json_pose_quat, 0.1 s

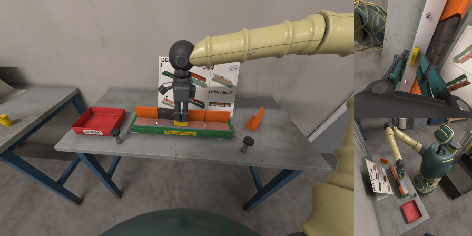R 551 -70 928, 0 0 -100, 98 -18 0, 30. Camera 134 -9 1284, 74 -7 -67, -10 -99 0
{"arm": {"position": [0.551, -0.070, 0.928], "rotation": [0.000, 0.768, 0.640, -0.003], "gripper": 0.030}}

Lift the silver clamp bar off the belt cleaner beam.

{"arm": {"position": [0.552, -0.070, 0.925], "rotation": [-0.002, 0.769, 0.639, 0.000]}}
